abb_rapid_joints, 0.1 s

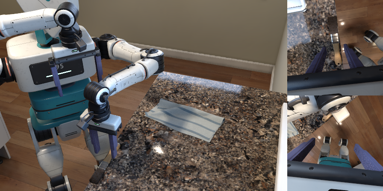R joints 143 0 -105 69 -36 98 -114, 370 44 1182, 0 0 -100, 0 -100 0, 128. L joints 100 20 -88 82 99 -97 -162, 495 69 972, 0 0 -100, -71 -71 0, 56. Torso joints 310. Camera 1274 -86 1803, -74 29 -60, 39 92 -4
T_ROB_R: MoveAbsJ [143.3,-0.2,-104.5,68.7,-35.8,98.5,-114.1], vmax, fine, tool0;
T_ROB_R: g_MoveTo 128.0;
T_ROB_L: MoveAbsJ [100.5,19.6,-87.6,82.1,99.0,-97.0,-161.8], vmax, fine, tool0;
T_ROB_L: g_MoveTo 56.1;
Set_torso [310.3];

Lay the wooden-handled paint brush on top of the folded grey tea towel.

T_ROB_R: MoveAbsJ [143.2,-0.3,-104.6,68.5,-35.8,98.5,-114.1], vmax, fine, tool0;
T_ROB_L: MoveAbsJ [99.0,19.9,-88.1,82.9,97.8,-95.8,-161.6], vmax, fine, tool0;
